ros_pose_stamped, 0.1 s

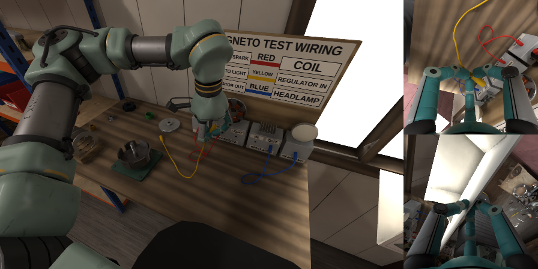R 389 -524 322, 0 0 -100, -100 2 0, 0, tips 0 -11 146, 4 2 146, -5 2 145. L 447 150 180, 11 -1 -99, 51 86 5, 8, tips 0 13 133, 9 -6 130, -10 -8 133. Base. Head 23 42. Camera 103 31 507, 69 29 -67, 38 -92 0
right_pose: {position: {x: 0.3889, y: -0.5240, z: 0.3224}, orientation: {x: 0.700, y: -0.714, z: -0.002, w: 0.001}}
right_gripper: {position: 0.0000}
right_thumb: {thumb_x: 0.0000, thumb_y: -0.0108, thumb_z: 0.1457}
right_index: {index_x: 0.0044, index_y: 0.0022, index_z: 0.1457}
right_middle: {middle_x: -0.0050, middle_y: 0.0023, middle_z: 0.1453}
left_pose: {position: {x: 0.4465, y: 0.1498, z: 0.1796}, orientation: {x: 0.267, y: 0.962, z: 0.012, w: 0.056}}
left_gripper: {position: 0.0081}
left_thumb: {thumb_x: 0.0000, thumb_y: 0.0126, thumb_z: 0.1328}
left_index: {index_x: 0.0087, index_y: -0.0055, index_z: 0.1304}
left_middle: {middle_x: -0.0103, middle_y: -0.0084, middle_z: 0.1328}
base: {forward: 0.0000, left: 0.0000, turn_left: 0.000}
head: {pan: 0.395, tilt: 0.728}

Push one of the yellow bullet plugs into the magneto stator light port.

right_pose: {position: {x: 0.3889, y: -0.5241, z: 0.3232}, orientation: {x: 0.700, y: -0.714, z: -0.001, w: 0.000}}
right_gripper: {position: 0.0338}
right_thumb: {thumb_x: 0.0000, thumb_y: 0.0146, thumb_z: 0.1287}
right_index: {index_x: -0.0266, index_y: -0.0157, index_z: 0.1156}
right_middle: {middle_x: 0.0257, middle_y: -0.0149, middle_z: 0.1165}
left_pose: {position: {x: 0.4713, y: 0.1337, z: 0.1225}, orientation: {x: 0.267, y: 0.962, z: 0.013, w: 0.051}}
left_gripper: {position: 0.0000}
left_thumb: {thumb_x: 0.0000, thumb_y: 0.0097, thumb_z: 0.1315}
left_index: {index_x: 0.0090, index_y: -0.0060, index_z: 0.1306}
left_middle: {middle_x: -0.0081, middle_y: -0.0043, middle_z: 0.1305}
base: {forward: 0.0002, left: 0.0000, turn_left: 0.000}
head: {pan: 0.393, tilt: 0.727}
